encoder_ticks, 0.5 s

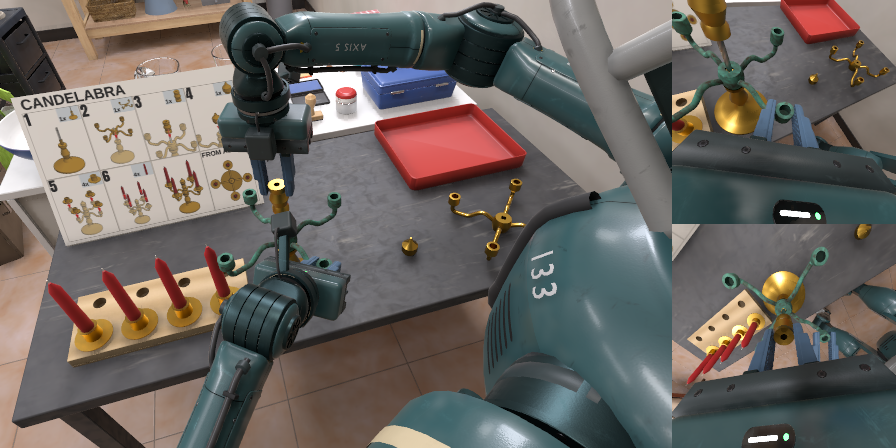R joints 99 4 -84 70 -84 100 -63, 489 32 251, 0 0 -100, -76 -65 0, 26. L joints 32 46 -43 136 57 -59 5, 385 42 162, 38 -72 -57, -88 -47 0, 23. Torso joints 379. Base. Camera 91 284 635, 52 -48 -71, -70 -72 -3
3177,2096,1097,2847,1097,3184,1327,26,2408,2569,1561,3590,2694,1377,2111,23,379,0,0,2048

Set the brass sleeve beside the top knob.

3191,2090,1105,2832,1105,3197,1322,0,2408,2569,1561,3589,2695,1377,2111,0,379,0,0,2048
